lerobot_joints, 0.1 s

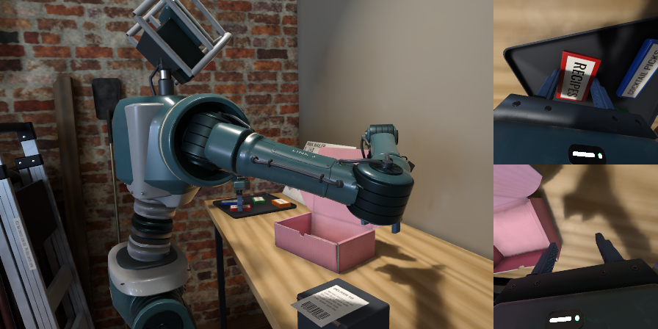R joints 64 53 -58 103 -103 103 -144, 457 -275 135, 0 0 -100, 15 -99 0, 72. L joints 73 74 -94 94 -96 71 -4, 418 438 19, 0 0 -100, 43 90 0, 57. Torso joints 445. Base. Camera -169 -824 404, 44 89 -14, 89 -45 -4
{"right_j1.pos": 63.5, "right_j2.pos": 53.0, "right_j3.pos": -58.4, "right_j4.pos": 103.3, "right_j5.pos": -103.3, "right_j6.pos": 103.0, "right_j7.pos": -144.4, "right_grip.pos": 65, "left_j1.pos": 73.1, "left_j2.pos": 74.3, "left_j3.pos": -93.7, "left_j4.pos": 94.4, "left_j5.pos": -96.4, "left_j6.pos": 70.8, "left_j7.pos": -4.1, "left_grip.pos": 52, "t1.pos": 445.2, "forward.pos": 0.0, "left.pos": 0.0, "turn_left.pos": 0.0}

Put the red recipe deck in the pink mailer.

{"right_j1.pos": 63.5, "right_j2.pos": 53.1, "right_j3.pos": -58.4, "right_j4.pos": 103.4, "right_j5.pos": -103.3, "right_j6.pos": 103.0, "right_j7.pos": -144.4, "right_grip.pos": 65, "left_j1.pos": 75.2, "left_j2.pos": 75.6, "left_j3.pos": -92.1, "left_j4.pos": 96.2, "left_j5.pos": -95.6, "left_j6.pos": 74.2, "left_j7.pos": -4.0, "left_grip.pos": 43, "t1.pos": 445.3, "forward.pos": 0.0, "left.pos": 0.0, "turn_left.pos": 0.0}
